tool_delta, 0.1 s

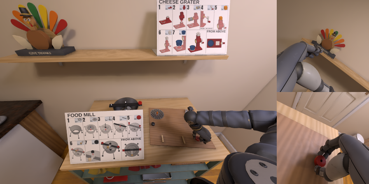R 396 607 317, 0 100 0, 96 0 -28, 22, tips 16 27 124, 23 65 125, 7 64 126, -10 40 61, -21 40 55. L -428 94 83, 51 10 85, 79 33 -51, 96, tips 15 12 123, 21 -106 124, 4 -106 125, -13 -107 122, -28 -104 102. Base. Camera 644, 0 58 81, 100 0 0

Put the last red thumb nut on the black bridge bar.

R499500490500500500485t500511498i499495499m499493498r500501497l500500498 L500500500 B500500500
